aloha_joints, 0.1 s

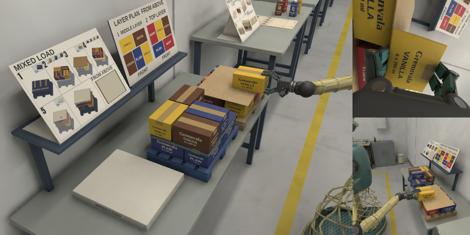R joints 29 53 123 121 -35 44 -2, 759 -176 210, 97 23 -5, 4 1 100, 92. Torso joints 607. Base. Camera 65 1311 1040, 55 -61 -56, -74 -67 0
[0.512, 0.924, 2.139, 2.106, -0.611, 0.772, -0.035, 0.82, 0.607, 0.000, 0.000, 0.000]

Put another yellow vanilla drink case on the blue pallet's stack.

[0.512, 0.925, 2.154, 2.118, -0.656, 0.770, -0.011, 0.60, 0.608, 0.000, 0.000, 0.000]
